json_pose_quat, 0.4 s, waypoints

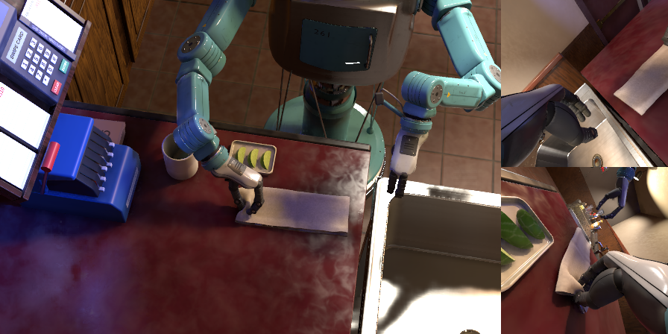R 706 -145 18, 36 14 -92, 12 97 20, 8, tips 13 32 125, 21 58 126, 4 53 126. L 640 170 111, 9 0 -100, -100 4 -9, 24, tips 15 -27 125, 21 -66 126, 4 -66 125. Camera 1523 4 1612, -50 -9 -86, -17 99 0
{"right": {"position": [0.706, -0.145, 0.018], "rotation": [0.175, 0.079, 0.978, 0.086], "gripper": 0.008, "thumb": [0.013, 0.032, 0.125], "index": [0.021, 0.058, 0.126], "middle": [0.004, 0.053, 0.126]}, "left": {"position": [0.640, 0.170, 0.111], "rotation": [0.030, -0.692, 0.721, -0.031], "gripper": 0.024, "thumb": [0.015, -0.027, 0.125], "index": [0.021, -0.066, 0.126], "middle": [0.004, -0.066, 0.125]}}

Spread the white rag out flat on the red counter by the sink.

{"right": {"position": [0.704, -0.144, 0.033], "rotation": [0.172, 0.079, 0.978, 0.086], "gripper": 0.000, "thumb": [0.016, 0.044, 0.122], "index": [0.020, 0.048, 0.123], "middle": [0.004, 0.047, 0.125]}, "left": {"position": [0.641, 0.170, 0.111], "rotation": [0.026, -0.693, 0.720, -0.027], "index": [0.021, -0.067, 0.125], "middle": [0.004, -0.066, 0.126]}}
